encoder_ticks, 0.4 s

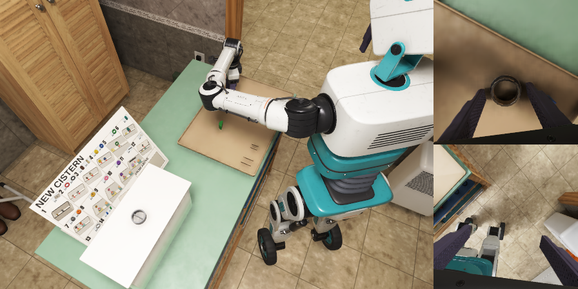R joints 122 48 -84 115 123 -107 73, 335 -191 1179, 0 0 -100, 0 -100 0, 128. L joints 66 44 -73 76 -106 87 117, 535 310 848, -1 0 -100, 100 -5 -1, 75. Torso joints 397. Base. Camera -397 571 1849, 54 -11 -83, -21 -98 0
3435,2593,1095,3356,3450,834,2882,128,2803,2549,1218,2912,841,3033,3380,75,397,0,0,2048

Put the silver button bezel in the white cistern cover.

3435,2593,1095,3356,3450,834,2882,128,2795,2550,1217,2913,836,3021,3380,75,397,0,0,2048
